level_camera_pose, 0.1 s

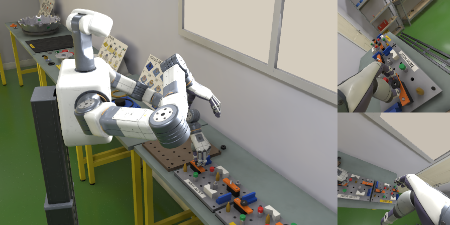R 114 672 1345, 0 100 0, 99 0 16, 96, tips 15 -12 123, 21 106 124, 4 106 125, -13 107 122, -28 104 102. L 132 1064 1612, 0 100 -1, -43 1 90, 20, tips 16 -29 124, 23 -64 125, 6 -64 125, -10 -42 56, -22 -42 51. Base. Camera 1126, 0 44 90, 100 1 0
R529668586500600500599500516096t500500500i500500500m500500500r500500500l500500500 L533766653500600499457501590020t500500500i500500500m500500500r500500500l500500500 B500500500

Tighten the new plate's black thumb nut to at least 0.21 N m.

L533766652500600499501501600005t501486496i499505499m500505498l501501501
